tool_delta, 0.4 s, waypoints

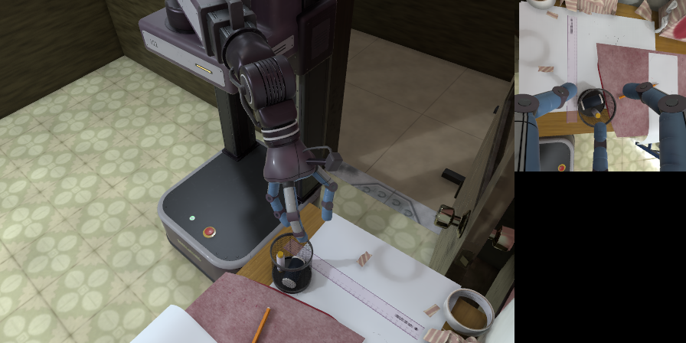R 43 571 408, 21 86 -46, -93 3 -37, 64, tips 0 -41 147, 34 20 147, -34 20 147. Camera 758, -5 73 68, 100 7 0

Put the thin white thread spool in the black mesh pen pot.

R511430487507516489531t500485500i514508500m486508500
